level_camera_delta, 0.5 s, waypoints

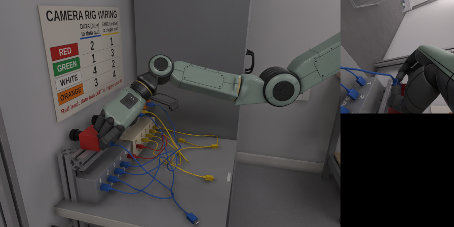R -178 344 657, -56 82 6, -28 -12 -95, 3, tips 24 40 128, 25 70 131, 8 54 76, -13 51 67. Camera 512, 0 36 93, 100 0 0

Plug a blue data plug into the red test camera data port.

R489501504500500500497t502522488i504478487m500500500r500500500
